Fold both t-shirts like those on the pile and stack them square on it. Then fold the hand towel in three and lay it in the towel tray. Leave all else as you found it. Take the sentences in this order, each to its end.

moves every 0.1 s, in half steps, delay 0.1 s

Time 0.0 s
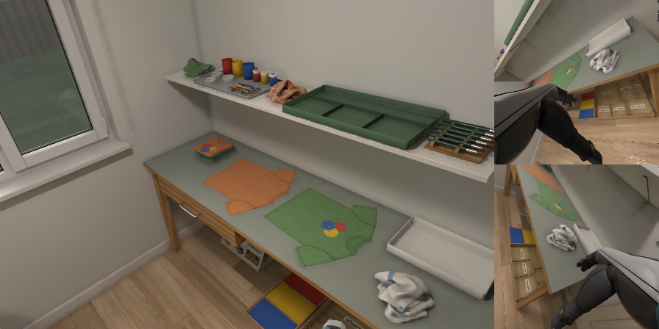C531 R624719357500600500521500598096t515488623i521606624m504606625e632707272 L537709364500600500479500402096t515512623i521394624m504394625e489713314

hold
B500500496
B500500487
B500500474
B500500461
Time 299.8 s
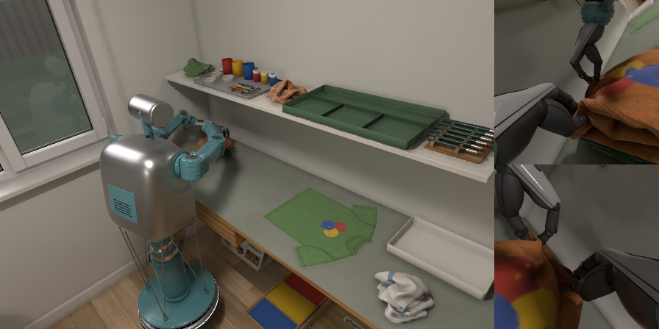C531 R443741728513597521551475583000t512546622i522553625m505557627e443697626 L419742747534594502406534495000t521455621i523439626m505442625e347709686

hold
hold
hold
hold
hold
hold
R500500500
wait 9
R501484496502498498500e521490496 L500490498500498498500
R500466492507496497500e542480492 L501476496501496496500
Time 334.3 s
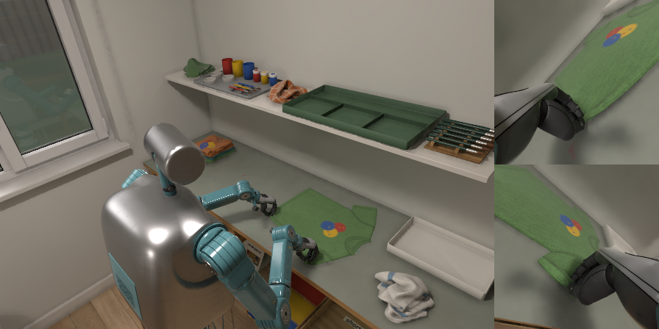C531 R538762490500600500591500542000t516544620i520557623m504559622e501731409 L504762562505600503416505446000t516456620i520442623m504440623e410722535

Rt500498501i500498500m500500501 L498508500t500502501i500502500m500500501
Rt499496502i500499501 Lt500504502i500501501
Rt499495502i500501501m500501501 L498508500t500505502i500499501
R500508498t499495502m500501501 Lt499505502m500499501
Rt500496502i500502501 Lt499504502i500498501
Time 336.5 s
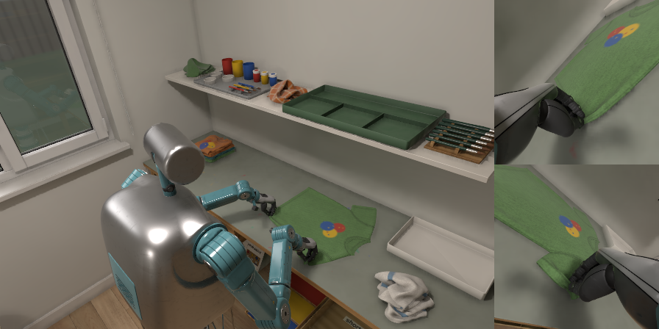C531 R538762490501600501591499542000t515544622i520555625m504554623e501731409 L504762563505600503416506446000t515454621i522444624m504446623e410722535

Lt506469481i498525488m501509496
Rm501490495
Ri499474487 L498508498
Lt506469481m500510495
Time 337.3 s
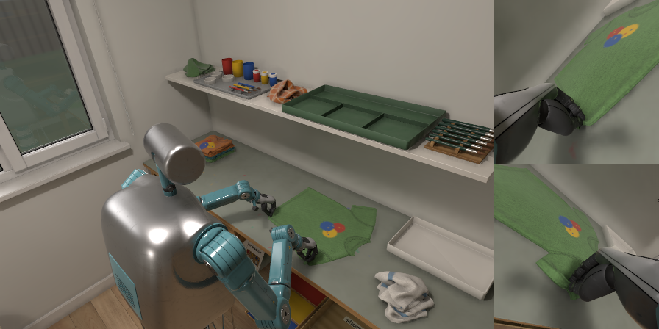C531 R538761490501600501591499542000t515544622i521555625m504553623e501731409 L504762562505600503416506446000t513452621i521449624m503446623e410722535

R498438498504496491500 L493458496503500496500
R496430499504496489500 L491452494503500494500
R496428501504496489500 L491452492505500495500
R497428504504496489500 L489454492505500495500
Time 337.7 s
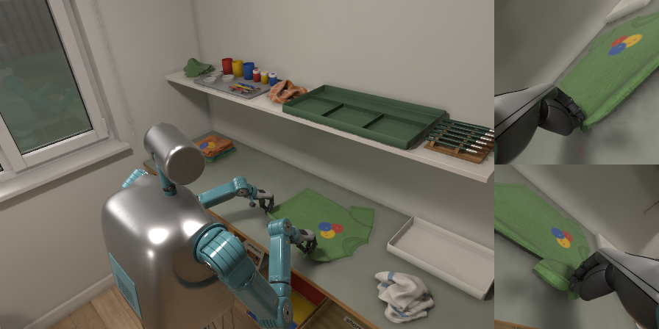C531 R537748490508600504589491544000t515545622i521555625m504554624e502731409 L502753561508600505416509446000t513452621i521449624m503446623e408722536

R499428504504496489500 L489450492503498494500
R499428504506496491500e523486519 L487448491503498494500
R499430504506496491500 L488448489503500494500
R500430502506496489500 L488448487505500495500
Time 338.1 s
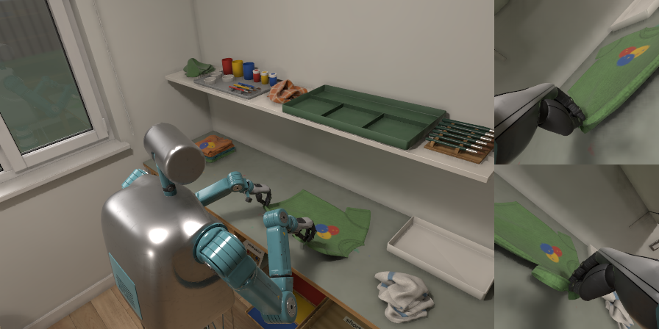C531 R537733491515599508587483546000t515545622i521555625m504554624e506729413 L500743560512599508417515446000t513452621i521449624m503446623e406722537

R500430500507494487500 L486446487505498493500
R500428498507494485500 L486444487505496493500
R502424500509494485500 L487446485505496493500
R502426500509494485500 L485446485506496491500
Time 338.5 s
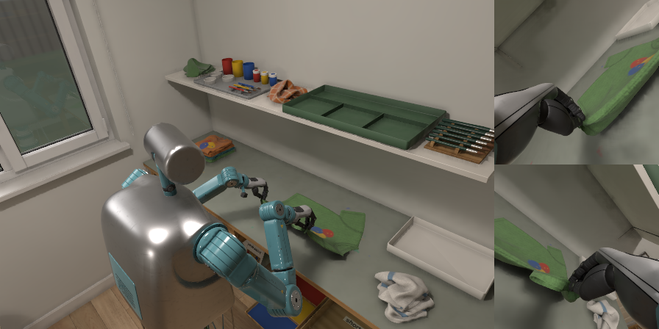C531 R538717491524596514583472549000t515545622i521555625m504554624e510726416 L497731557517598512419521445000t513452621i521449624m503446623e404722538

R502426500509494487500i498474486e529478520 L480446486506496491500
R500426500509494487500 L481444484506498491500
R500426500509494485500m501489494 L483442482508498491500
R500428502509494485500 L483442482508496491500
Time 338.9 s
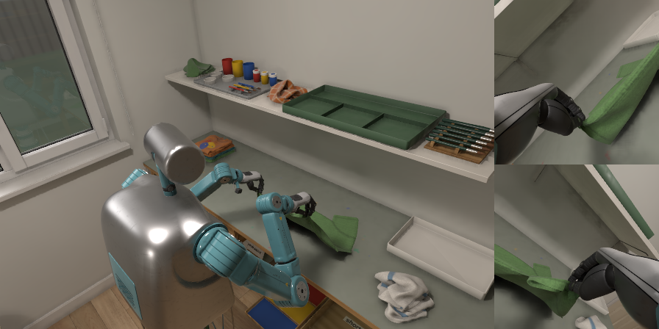C531 R538701491532592522577461550000t515545622i522555625m504554624e516721421 L494719554524596517422529445000t513452621i521449624m503446623e404722538

R501428504509494485500 L481444482505496493500
R503428505509492485500 L479444482505496493500e510490512
R501428504511492486500 L480442480506496491500
R500436502509494487500 L483448480505496493500
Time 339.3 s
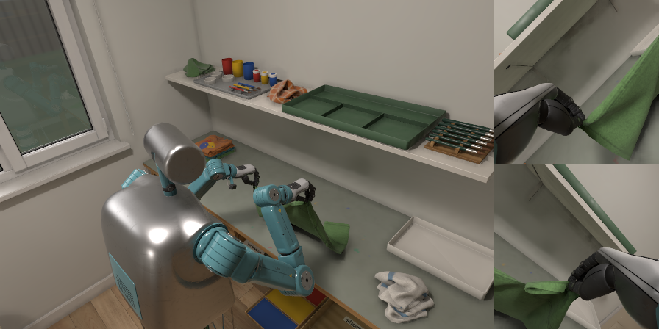C531 R539685492541586530570450551000t516545622i522555625m505554624e520716427 L490707550529593522426537444000t513452621i521449624m503445623e406720540

R500448500506496491500 L487458485505498495500
R500466500505498495500 L491474492503498496500
L494488497
R500498500500500498500 L498498500500500500500
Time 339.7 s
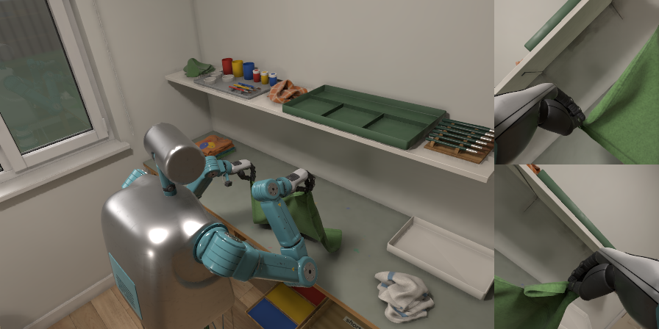C531 R539676493545583535565444550000t516545622i522555625m505554624e524711431 L487699548532591525428541444000t513451621i521449624m503445623e409719541

hold
hold
hold
hold
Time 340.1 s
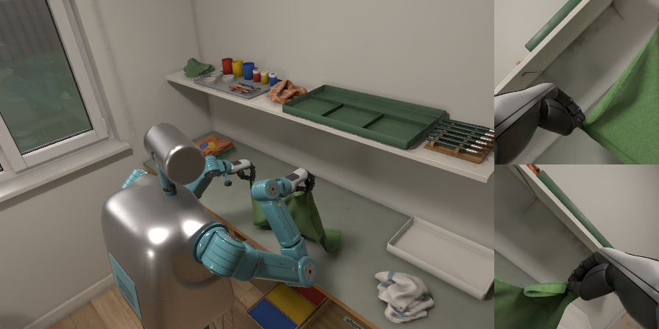C531 R539676493545582534565443550000t516545622i522555625m505554624e524711431 L487699548532591525428541444000t513451621i521449624m503445623e409719541

hold
hold
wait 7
B499504500
B495511500
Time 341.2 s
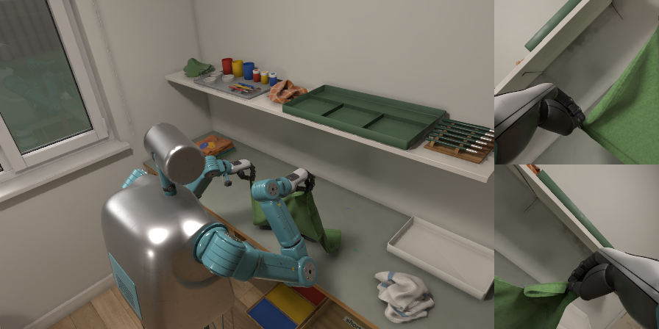C531 R539676493545582534565443550000t516545622i522555625m505554624e524711431 L487699548532591525428541444000t513451621i521449624m503445623e409719541

B491519500
B487528500
B484536500
B481543500
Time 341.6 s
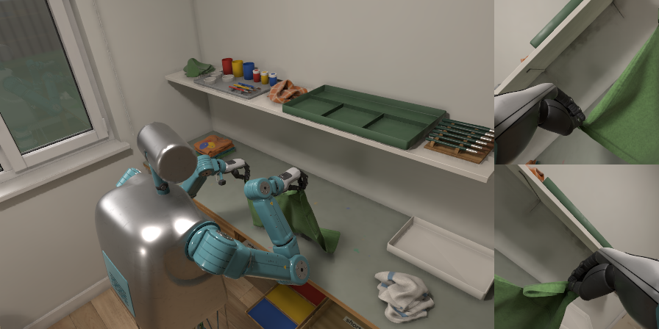C531 R531676496545582535565443550000t516545622i522555625m505554624e516711434 L480699551532591525428541444000t513451621i521449624m503445623e401719544

B479548499
B476553499
B474557500
B473560500
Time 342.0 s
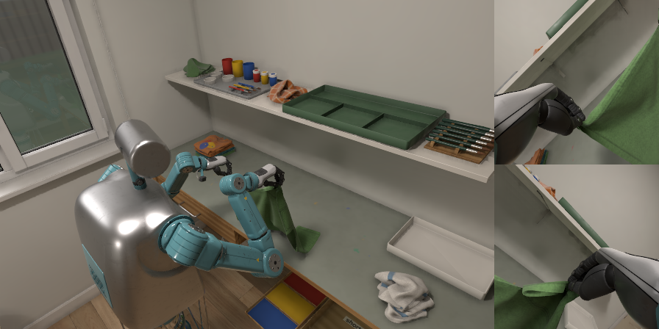C531 R510676505545582534565443550000t516545622i522555625m505554624e494711443 L459699560532591525428541444000t513451621i521449624m503445623e380719553

B473561500
B473560499
B473559499
B474557500
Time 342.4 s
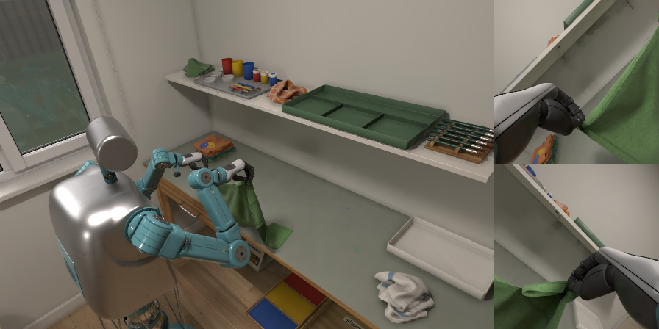C531 R483676517545582534565443550000t516545622i522555625m505554624e467711455 L431699572532591525428541444000t513451621i521449624m503445623e353719565

B476554500
B479549500
B481543499
B484536499
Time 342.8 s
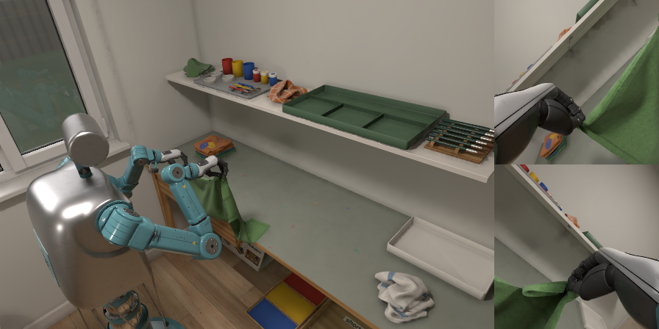C531 R458676527546582534565443550000t516545622i522555625m505554624e443711465 L407699582533591525428541444000t513451621i521449624m503445623e328719575

B487528500
B491520500
B494512500
hold
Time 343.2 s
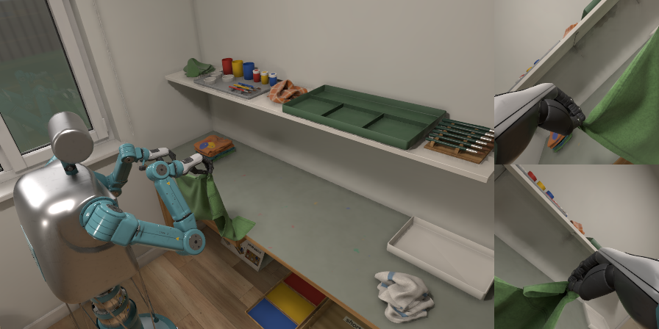C531 R445676533546582534565443550000t516545622i522555625m505554624e429711471 L393699588533591525428541444000t513451621i521449624m503445623e315719581

hold
hold
hold
hold
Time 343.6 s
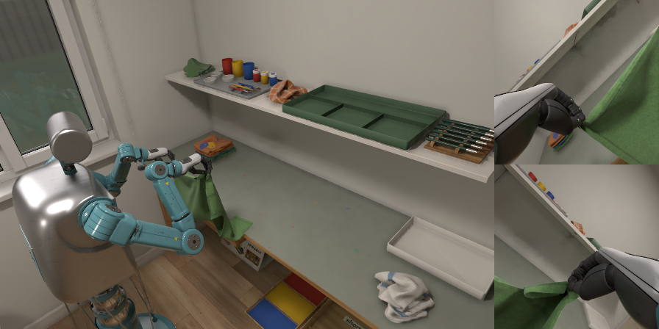C531 R444676533545582534565443550000t516545622i522555625m505554624e428711471 L393699588532591525428541444000t513451621i521449624m503445623e314719581

hold
hold
hold
hold
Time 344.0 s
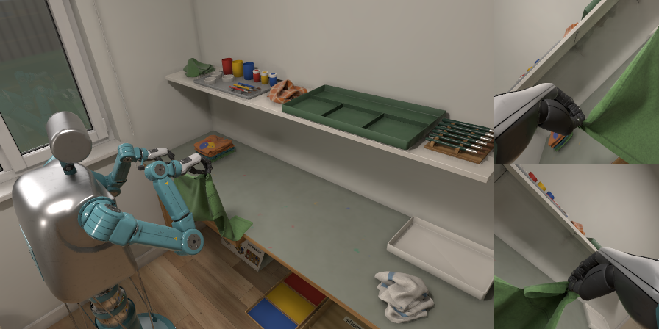C531 R444676533545582534565443550000t516545622i522555625m505554624e428711471 L393699588532591525428541444000t513451621i521449624m503445623e314719581

hold
hold
hold
hold
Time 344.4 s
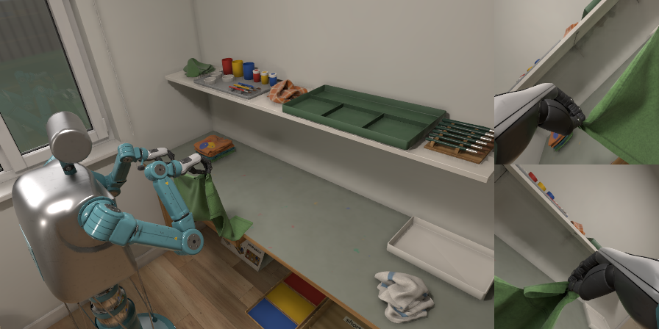C531 R444676533545582534565443550000t516545622i522555625m505554624e428711471 L392699588532591525428541444000t513451621i521449624m503445623e314719581

hold
hold
hold
hold
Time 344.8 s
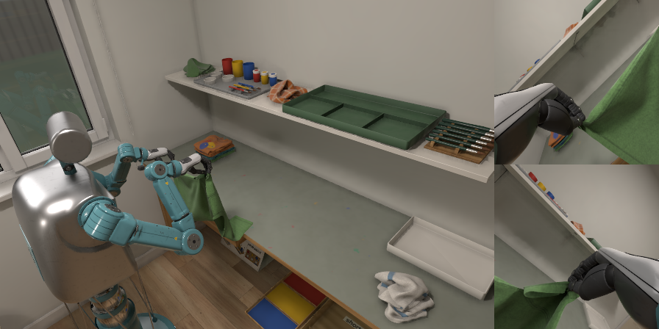C531 R444676533545582534565443550000t516545622i522555625m505554624e428711471 L392699588532591525428541444000t513451621i521449624m503445623e314719581

hold
hold
hold
hold
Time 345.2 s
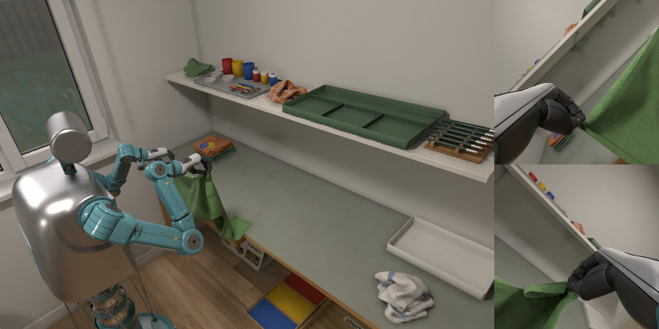C531 R444676533545582534565443550000t516545622i522555625m505554624e428711471 L392699588532591525428541444000t513451621i521449624m503445623e314719581

hold
hold
hold
hold
hold
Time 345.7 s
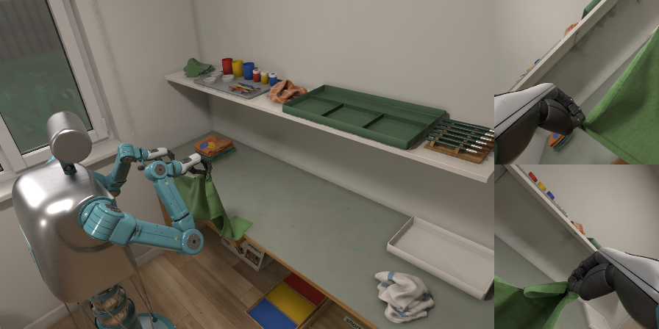C531 R444676533545582534565443550000t516545622i522555625m505554624e428711471 L392699588532591525428541444000t513451621i521449624m503445623e314719581

hold
hold
hold
hold
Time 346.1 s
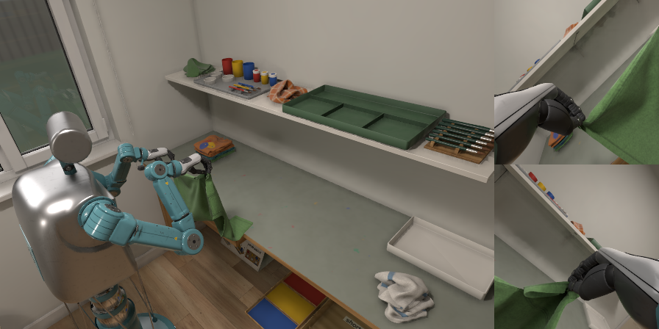C531 R444676533545582534565443550000t516545622i522555625m505554624e428711471 L392699588532591525428541444000t513451621i521449624m503445623e314719581

hold
R500508500e502508500 L500508500e500508500
R502524500e504524503 L502524500e504524503
R502542502e505540507 L502542502e505540505
R502548502e506548509 L502548502e507548505
R500542500500500500500e509544514 L500542500e511548506
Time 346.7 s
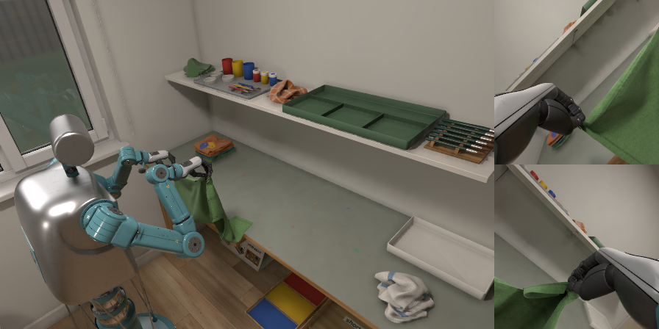C531 R444681533545582534565443550000t516545622i522555625m505554624e429716471 L393704588532591525428541444000t513451621i521449624m503445623e314723582

R498526498e509532514 L498528498e511536504
Re504514509 Le507516504
L498500500
L498498500
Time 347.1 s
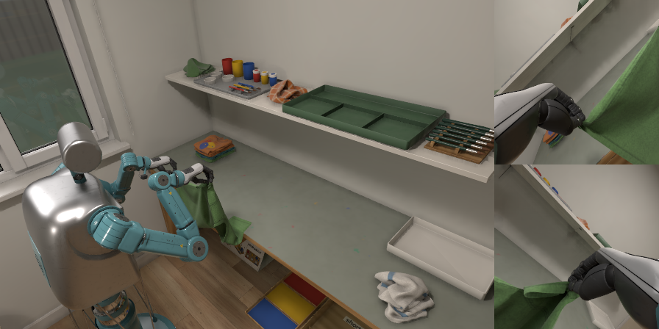C531 R444687533545582534565443550000t516545622i522555625m505554624e430723474 L393711588532591525428541444000t513451621i521449624m503445623e316731583

hold
R500502500
hold
hold
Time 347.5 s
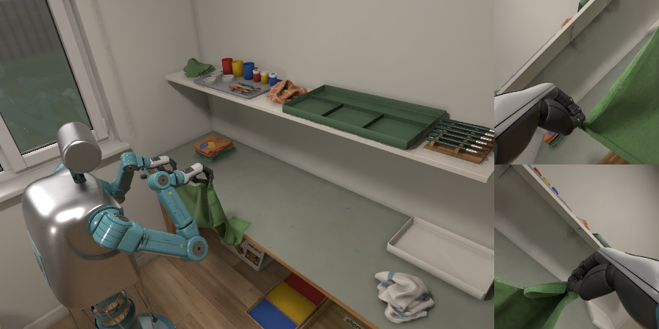C531 R444687533545582534565443550000t516545622i522555625m505554624e430723474 L392710588533591525428541444000t513451621i521449624m503445623e316731583

hold
hold
hold
R500514502497500504500 L502518500497500504500
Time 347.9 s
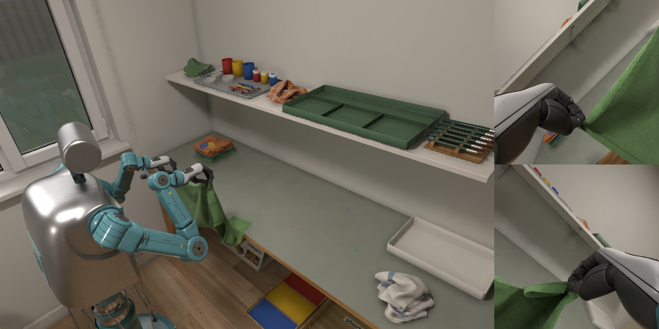C531 R444687533545582534565443550000t516545622i522555625m505554624e430723474 L392710588532591525428541444000t513451621i521449624m503445623e316731583

R500530502494500509500 L504538501495500507500
R500548502491500513500 L508560502492500511500
R499560504489500516500 L507572504489500514500
R499566504486498518500 L504578503489500514500
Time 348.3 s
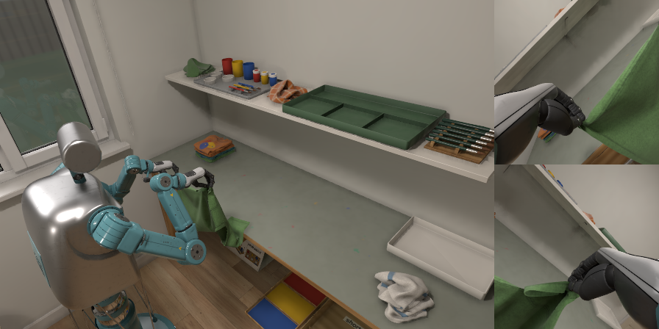C531 R444695533540587530569450553000t516545622i522555625m505554624e428725472 L393719588527594521426534442000t513451621i521449624m503445623e313733581

R501566506486498518500 L502578500489500514500
R503566507486500518500 L502580498489500514500
R503564507486500518500 L506578499489500514500
R503552505489500516500 L504566501489500512500
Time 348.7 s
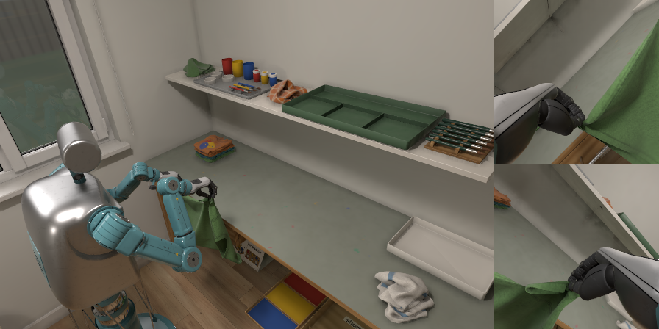C531 R444707534529593522574464557000t516545622i522555625m505554624e424730469 L394734588518597514423523440000t513451621i521449624m503445623e309736577

R502538502492500511500 L502548500492500509500
R500522502497500506500 L500526502497500506500
hold
L500500500
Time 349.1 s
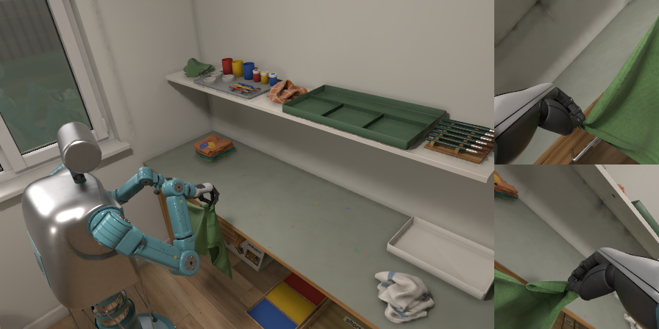C531 R443716534521596516577474559000t516545622i522555625m505554624e421733467 L394745588511599509422514439000t513451621i521449624m503445623e307738575

hold
hold
hold
hold
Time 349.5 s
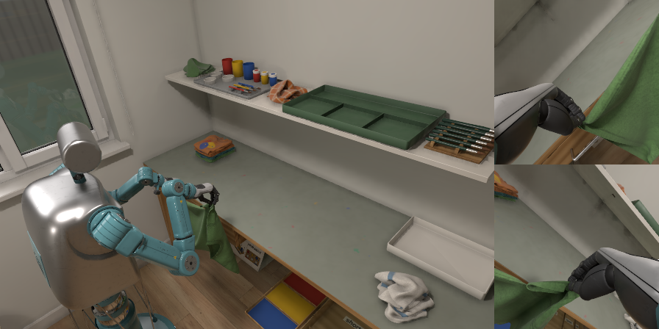C531 R444716534521596516577474559000t516545622i522555625m505554624e421733467 L394745588511599509422514439000t513451621i521449624m503445623e307738575

L500498500
hold
hold
hold
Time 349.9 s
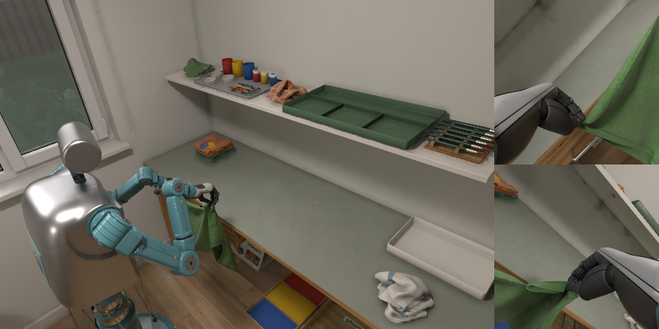C531 R444716534521596516577473559000t516545622i522555625m505554624e421733467 L394745588511599509422514439000t513451621i521449624m503445623e307738575

hold
hold
hold
hold
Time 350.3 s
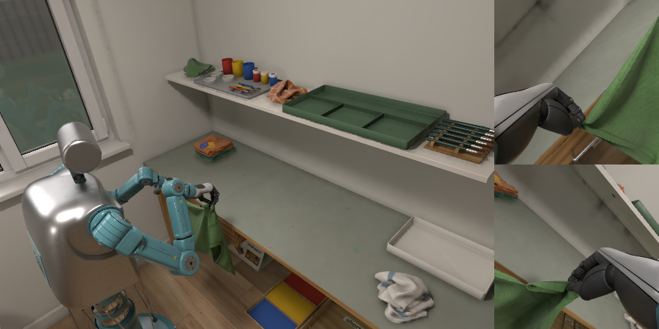C531 R444716534521596516577473559000t516545622i522555625m505554624e421733467 L394745588511599509422514439000t513451621i521449624m503445623e307738575

hold
hold
hold
hold
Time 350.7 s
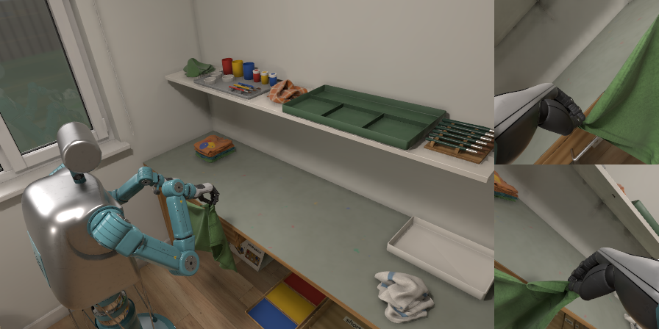C531 R444716534521596516577473559000t516545622i522555625m505554624e421733467 L394745588511599509422514439000t513451621i521449624m503445623e307738575

hold
hold
hold
hold
